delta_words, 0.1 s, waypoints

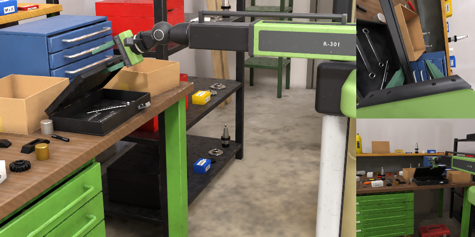R -272 408 1842, -84 41 34, -38 -91 16, 62. Camera 606, -1 32 95, 100 3 0

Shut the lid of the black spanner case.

R right 23 down 48 near 10 tipnear 4 tipright 12 open 15
